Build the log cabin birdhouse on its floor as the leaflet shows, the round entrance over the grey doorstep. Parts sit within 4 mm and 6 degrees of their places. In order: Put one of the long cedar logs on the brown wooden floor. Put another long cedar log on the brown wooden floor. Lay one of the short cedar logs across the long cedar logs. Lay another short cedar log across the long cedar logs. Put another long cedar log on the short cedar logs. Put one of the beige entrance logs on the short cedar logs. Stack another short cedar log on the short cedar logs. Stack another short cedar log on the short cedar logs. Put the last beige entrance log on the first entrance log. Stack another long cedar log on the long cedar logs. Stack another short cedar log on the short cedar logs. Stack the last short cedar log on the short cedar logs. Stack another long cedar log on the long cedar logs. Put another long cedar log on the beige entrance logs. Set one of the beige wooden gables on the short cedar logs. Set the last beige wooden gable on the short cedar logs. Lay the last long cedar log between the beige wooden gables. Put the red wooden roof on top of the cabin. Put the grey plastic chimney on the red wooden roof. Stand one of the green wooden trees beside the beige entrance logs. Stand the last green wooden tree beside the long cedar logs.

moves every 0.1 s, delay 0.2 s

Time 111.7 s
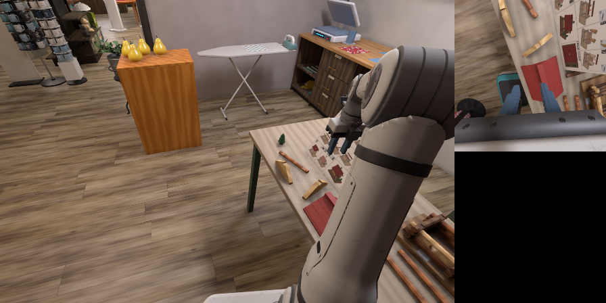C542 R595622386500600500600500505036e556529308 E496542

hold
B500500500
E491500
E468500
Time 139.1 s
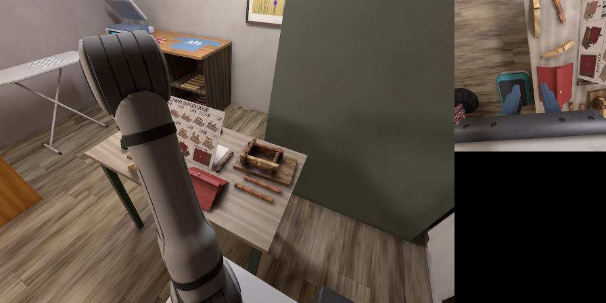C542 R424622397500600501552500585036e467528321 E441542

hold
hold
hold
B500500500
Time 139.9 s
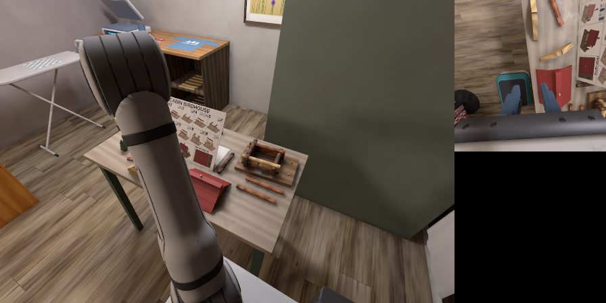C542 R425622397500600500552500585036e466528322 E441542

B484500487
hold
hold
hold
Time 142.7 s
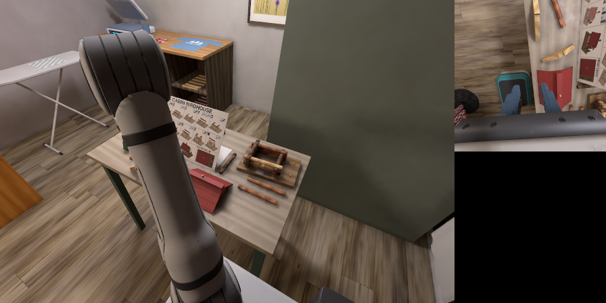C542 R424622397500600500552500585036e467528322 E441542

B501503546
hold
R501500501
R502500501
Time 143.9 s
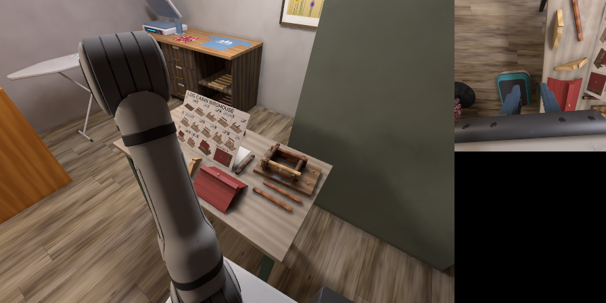C542 R424622397500600500552500585036e466528321 E441542

R501500502 B501499432
B500498443
R500499499 B501497462
hold
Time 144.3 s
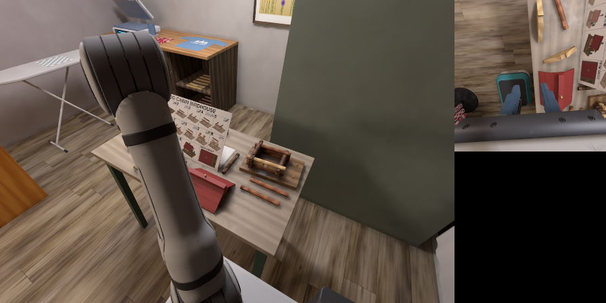C542 R425622397500600500552500585036e466528321 E441542

hold
R499500498
hold
hold
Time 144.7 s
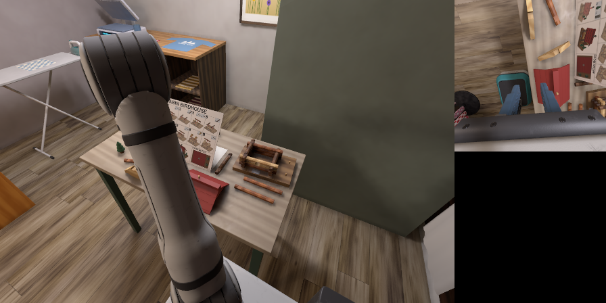C542 R425622397500600500552500585036e466528321 E441542

hold
hold
B500500500
B496500503
B486500509
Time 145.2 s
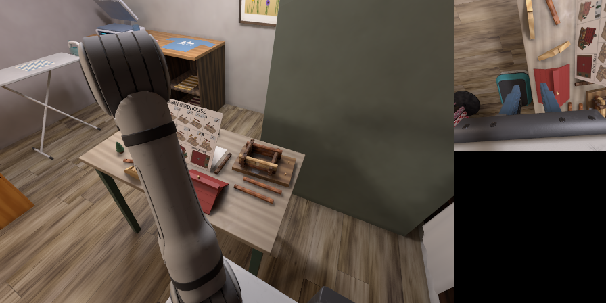C542 R424622397500600500552500585036e466528321 E441542

B478500516
B477501516
B484501513
hold
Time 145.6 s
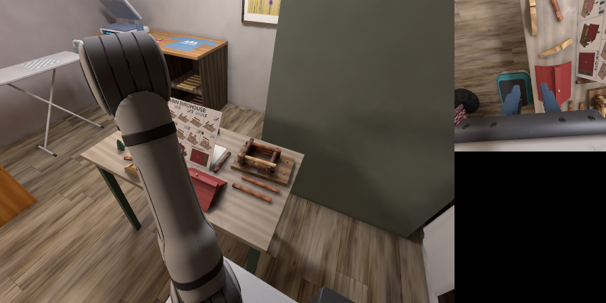C542 R424622397500600500552500585036e465528322 E441542

hold
hold
hold
hold
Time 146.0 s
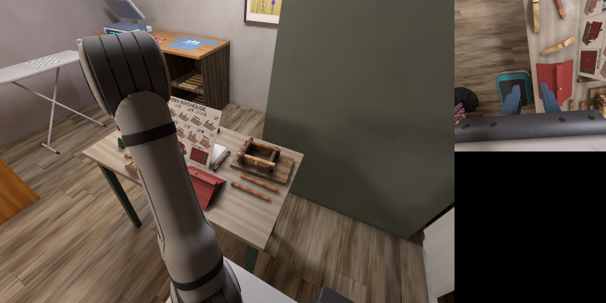C542 R425622397500600500552500585036e467528321 E441542

hold
B500500500
B504500499
B512500498
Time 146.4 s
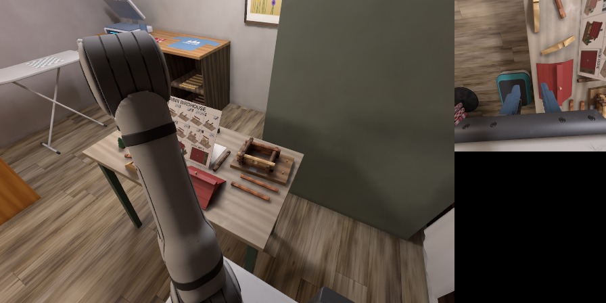C542 R424622397500600500552500585036e466528321 E441542

B521500496
B523500494
B517500493
hold
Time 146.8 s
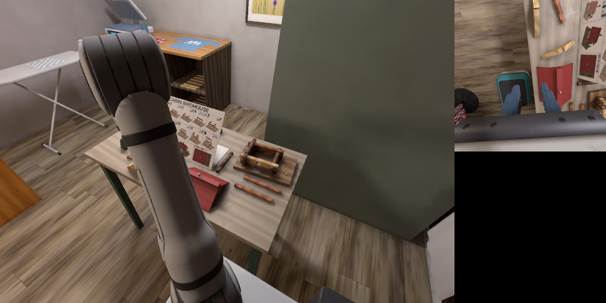C542 R424622397500600501552500585036e467528321 E441542

hold
hold
hold
hold
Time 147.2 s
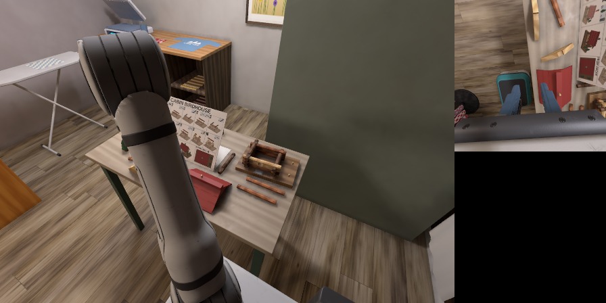C542 R424622397500600501552500585036e466528322 E441542

hold
B500500500
B494500492
B484500479
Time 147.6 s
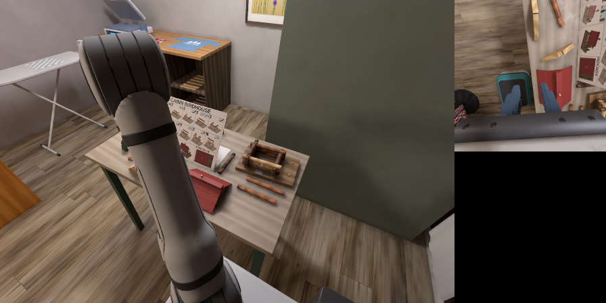C542 R424622397500600501552500585036e466528322 E441542

B477501465
R505498498 B478500460
R501500501 B486499467
R498502503
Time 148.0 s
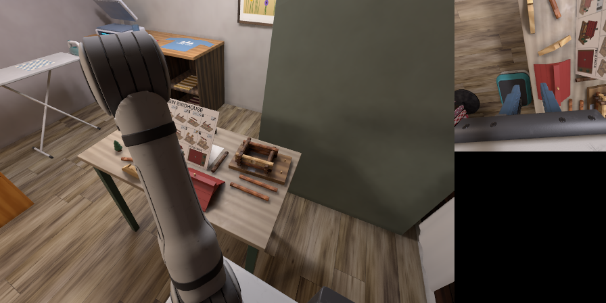C542 R424622397500600501552500585036e464528322 E441542

R497501501
R498500498
hold
hold
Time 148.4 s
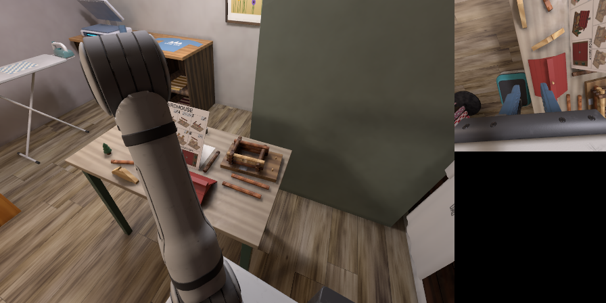C542 R425622397500600500552500585036e467528321 E441542

hold
hold
B502500501
B509500506
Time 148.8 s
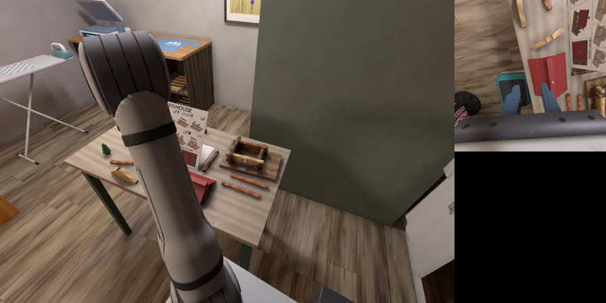C542 R424622397500600500552500585036e466528321 E441542

B519500513
B523500519
B519501523
B510501519
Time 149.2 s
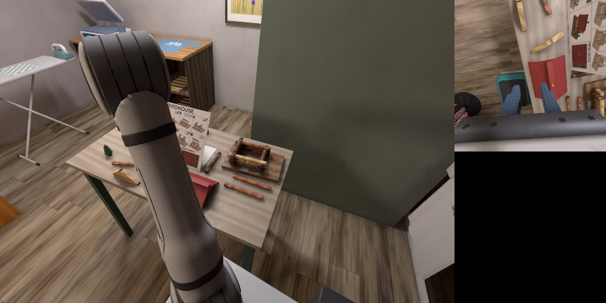C542 R424622397499600501552500585036e467528321 E441542

hold
hold
hold
hold
